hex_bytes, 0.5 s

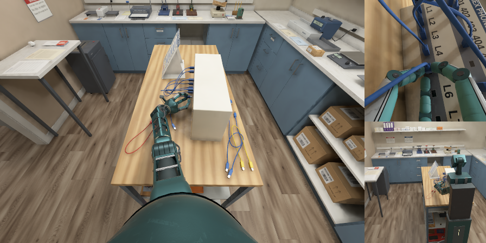R 24 582 674, 76 2 65, 46 -73 -51, 15, tips 0 -8 153, 16 9 154, -17 10 153. Base. Head 0 50. Camera 642, 0 77 64, 100 0 0

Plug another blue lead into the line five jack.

7DC836849800800800FFF800800800800800800800800800800800800800800
